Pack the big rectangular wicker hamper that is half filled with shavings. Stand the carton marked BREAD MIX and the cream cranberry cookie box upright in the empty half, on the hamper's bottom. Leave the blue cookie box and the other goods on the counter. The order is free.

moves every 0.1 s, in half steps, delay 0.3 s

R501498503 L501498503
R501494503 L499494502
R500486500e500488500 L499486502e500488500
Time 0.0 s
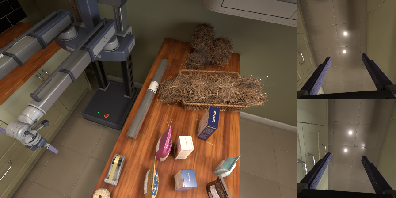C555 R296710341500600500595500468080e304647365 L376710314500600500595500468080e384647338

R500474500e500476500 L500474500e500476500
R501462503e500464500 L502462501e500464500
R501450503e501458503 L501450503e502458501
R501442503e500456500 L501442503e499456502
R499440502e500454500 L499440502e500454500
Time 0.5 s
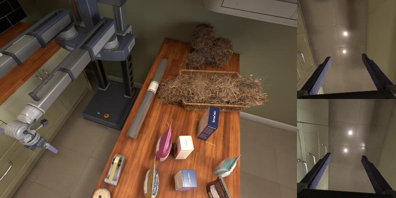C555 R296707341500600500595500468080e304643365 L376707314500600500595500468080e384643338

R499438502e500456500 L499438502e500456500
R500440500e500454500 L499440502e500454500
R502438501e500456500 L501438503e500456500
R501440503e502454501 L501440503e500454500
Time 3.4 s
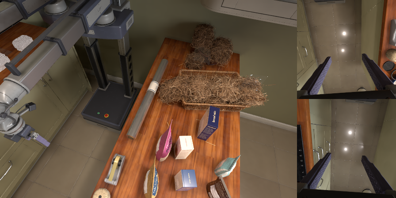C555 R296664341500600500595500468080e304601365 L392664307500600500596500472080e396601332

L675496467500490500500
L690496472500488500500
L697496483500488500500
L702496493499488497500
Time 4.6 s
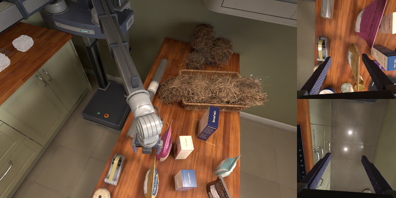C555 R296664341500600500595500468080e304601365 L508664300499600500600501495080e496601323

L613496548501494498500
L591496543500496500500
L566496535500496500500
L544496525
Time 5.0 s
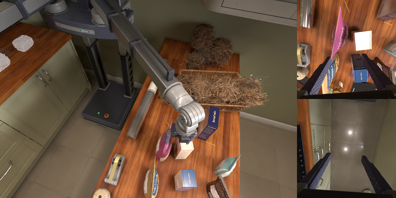C555 R296664341500600500595500468080e304601365 L542664311500600500600500502080e529601333

L521496513501498498500
L504496506
hold
L497496501
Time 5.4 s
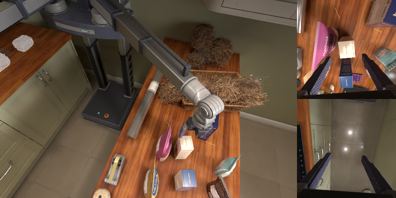C555 R296664341500600500595500468080e304601365 L553664316499600500600501504080e538601337

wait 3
R499506502e500508500 L497504501e499508502
R499520502e500522500 L499520502e499522502
R499538502e500538500 L499536502e501538503
R497550501e500544500 L499548502e499544502
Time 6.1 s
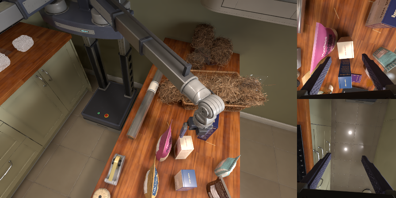C555 R296664341500600500595500468080e304601365 L553664316500600500600500504080e539601337

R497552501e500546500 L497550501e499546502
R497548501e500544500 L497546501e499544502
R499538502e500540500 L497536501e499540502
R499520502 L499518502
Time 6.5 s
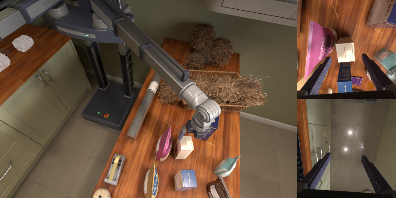C555 R296672341500600500595500468080e304608365 L553672316500600500600500504080e539608337

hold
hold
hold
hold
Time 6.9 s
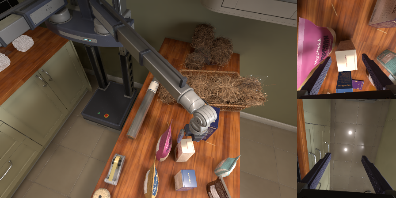C555 R296679341500600500595500468080e304616365 L553679316500600501600500504080e539616337

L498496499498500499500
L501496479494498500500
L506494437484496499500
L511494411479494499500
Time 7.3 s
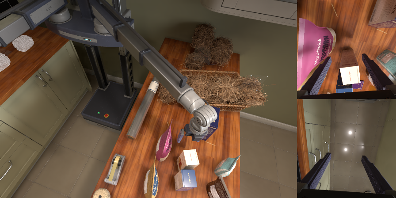C555 R296678341500600500595500468080e304616365 L553679316500600500600500504080e539616337

L507494433485496499500
hold
hold
L499494504498500499500
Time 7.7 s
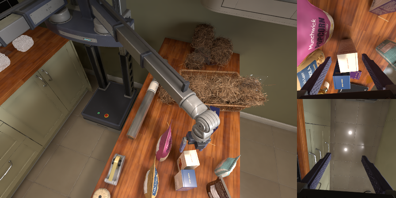C555 R296679341500600500595500468080e304616365 L555678302500599489600500507080e541616330

hold
L501496496496500499500
L504492482490498499500
L503490472484496499500
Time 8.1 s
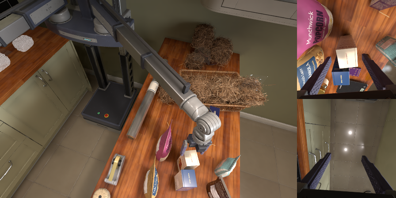C555 R296678341500600500595500468080e304616365 L555678301501599488600500507080e541616330

L504490474484496499500
L502492488
hold
hold
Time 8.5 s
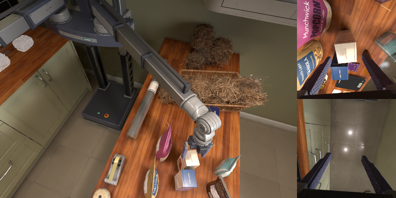C555 R296678341500600500595500468080e304616365 L556677296502598479600500509080e541616331

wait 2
R497504503 L499502502
R497516503e499518502 L499514502e500518500
R499532502e500534500 L497530501e500534500
R499546502e502542501 L497544501e499542497
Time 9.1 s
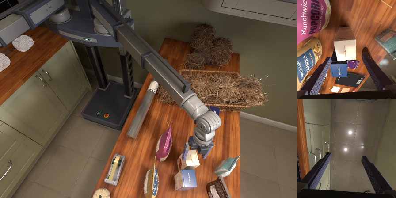C555 R296679341500600500595500468080e304616365 L556677296502597478600500510080e541616331

R499556502e500546500 L497554501e500546494
R497558501e500546500 L499556502e502546494
R497558501e500544500 L499554502e501544496
R499556502e500544500 L499554502e500544500
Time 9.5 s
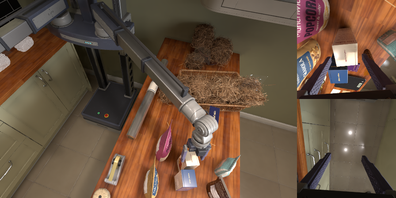C555 R296686341500600500595500468080e304622365 L556685296502598478600500510080e541622331

R499556502e500544500 L499552502e500544500
R499558502e500546500 L499554502e500546500
R497556501e500546500 L497554501e500546500
R497550501e500546500 L497546503e499546504
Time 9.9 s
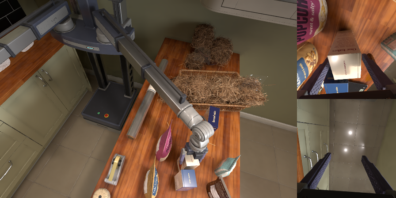C555 R296697341500600500595500468080e304634365 L556696296502598479600500510080e541634330

R499536502e500538500 L497532503e497538508
R499516504
L499498502
hold
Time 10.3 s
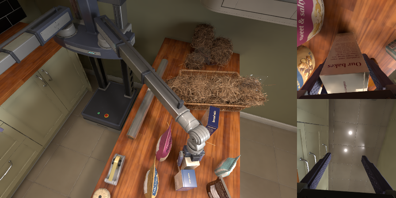C555 R296707341500600500595500468080e304644365 L556705296502598478600500510080e541644331

hold
hold
L499496502500500500475
hold
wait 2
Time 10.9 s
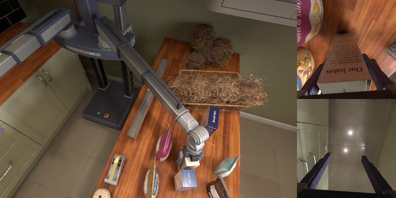C555 R296707341500600500595500468080e304644365 L556706296502598478600500510080e541644331

hold
hold
hold
hold
